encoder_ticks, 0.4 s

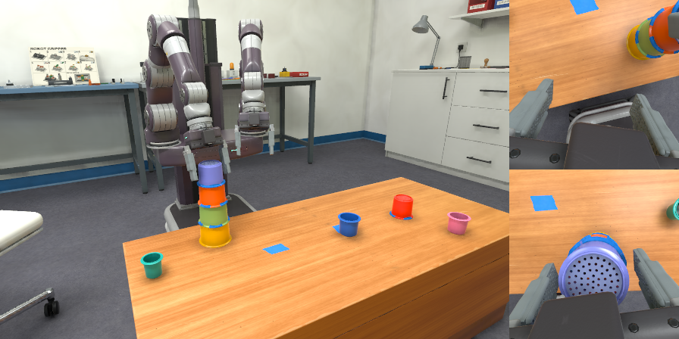R joints -8 12 15 113 0 20 0, 468 -131 215, 33 5 -94, 14 -99 0, 90. L joints -24 -5 28 113 -1 24 2, 399 40 238, 32 -13 -94, -39 -92 0, 94. Torso joints 291. Base. Camera 1261 -360 486, -86 40 -31, 42 90 -2
1956,2184,2219,3333,2049,2280,2047,90,1775,1992,2365,3337,2037,2317,2068,94,291,0,0,2048

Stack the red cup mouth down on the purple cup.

1954,2130,2190,3344,2047,2351,2050,90,1868,2045,2383,3299,2036,2271,2072,94,291,0,0,2048
